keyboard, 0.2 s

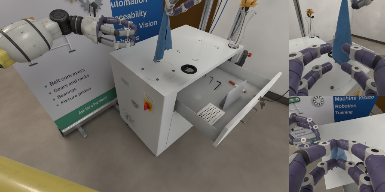R 114 170 687, -32 71 63, 89 0 45, 0, tips 30 -9 236, 29 13 235, -29 8 236, -29 -11 235. L -64 327 754, 98 17 -2, -2 0 -100, 24, tips 29 25 235, 29 -25 235, -29 -25 235, -29 25 235. Camera 1397, 0 71 70, 100 0 0

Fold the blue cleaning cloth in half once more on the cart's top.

R> s2 k1 l1 L> a1 f1 s2
